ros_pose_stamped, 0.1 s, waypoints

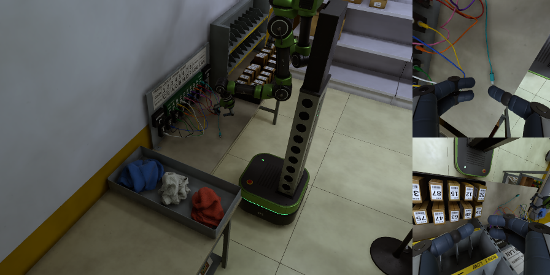R 298 -322 368, 11 46 -88, -24 87 43, 22, tips 0 -20 130, 12 18 131, -12 19 130. L 354 263 153, 31 -2 -95, -92 -27 -30, 20, tips 0 19 129, 12 -18 130, -12 -18 131. Base. Camera -375 1806 1490, 35 -65 -67, -88 -48 1
right_pose: {position: {x: 0.2982, y: -0.3224, z: 0.3675}, orientation: {x: -0.106, y: 0.964, z: 0.230, w: 0.080}}
right_gripper: {position: 0.0217}
right_thumb: {thumb_x: 0.0000, thumb_y: -0.0200, thumb_z: 0.1295}
right_index: {index_x: 0.0115, index_y: 0.0184, index_z: 0.1306}
right_middle: {middle_x: -0.0115, middle_y: 0.0191, middle_z: 0.1304}
left_pose: {position: {x: 0.3542, y: 0.2628, z: 0.1533}, orientation: {x: -0.786, y: 0.598, z: -0.133, w: 0.088}}
left_gripper: {position: 0.0200}
left_thumb: {thumb_x: 0.0000, thumb_y: 0.0192, thumb_z: 0.1294}
left_index: {index_x: 0.0115, index_y: -0.0178, index_z: 0.1304}
left_middle: {middle_x: -0.0115, middle_y: -0.0181, middle_z: 0.1306}
base: {forward: 0.0000, left: 0.0000, turn_left: 0.000}

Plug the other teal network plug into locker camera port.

right_pose: {position: {x: 0.2991, y: -0.3220, z: 0.3674}, orientation: {x: -0.106, y: 0.964, z: 0.230, w: 0.080}}
right_gripper: {position: 0.0215}
right_thumb: {thumb_x: 0.0000, thumb_y: -0.0202, thumb_z: 0.1296}
right_index: {index_x: 0.0115, index_y: 0.0187, index_z: 0.1307}
right_middle: {middle_x: -0.0115, middle_y: 0.0192, middle_z: 0.1305}
left_pose: {position: {x: 0.3650, y: 0.2514, z: 0.0707}, orientation: {x: -0.861, y: 0.500, z: 0.057, w: 0.073}}
left_gripper: {position: 0.0202}
left_thumb: {thumb_x: 0.0000, thumb_y: 0.0193, thumb_z: 0.1293}
left_index: {index_x: 0.0115, index_y: -0.0181, index_z: 0.1303}
left_middle: {middle_x: -0.0115, middle_y: -0.0181, middle_z: 0.1301}
base: {forward: 0.0001, left: 0.0002, turn_left: 0.000}
